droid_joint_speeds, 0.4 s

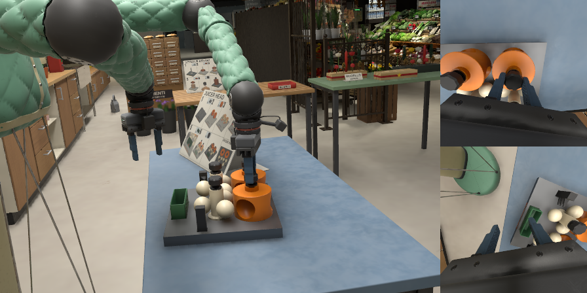R joints 86 28 -111 129 -108 75 154, 493 3 1015, 0 0 -100, 76 65 0, 62. L joints 89 16 -116 88 90 -64 66, 786 -55 959, 0 0 -100, -11 -99 0, 34. Torso joints 866. Base. Camera 870 -1137 1354, -14 95 -27, 99 12 -8

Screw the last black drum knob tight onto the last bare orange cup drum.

[0.00, 0.00, 0.00, 0.00, -0.01, 0.00, 0.00, 0.44, -0.01, 0.00, 0.01, -0.01, -0.01, 0.00, -1.97, 0.73, 0.004, 0.000, 0.000, 0.000]
